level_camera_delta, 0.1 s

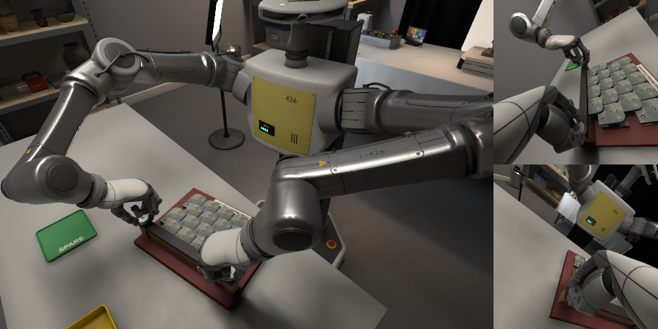R -268 508 426, 0 100 0, 73 0 68, 11, tips 17 39 133, 25 62 135, 7 71 137, -11 44 67. L -54 506 283, 0 100 1, 99 0 -16, 14, tips 16 -34 134, 26 -63 136, 6 -64 135, -11 -44 66. Base. Camera 589, -2 64 77, 100 4 0

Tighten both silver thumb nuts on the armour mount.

R501501497499500500497t499498500i499504500m499497498r500500500 L500501500500500500499t500500501i499500500m500500500r500499498 B500500500
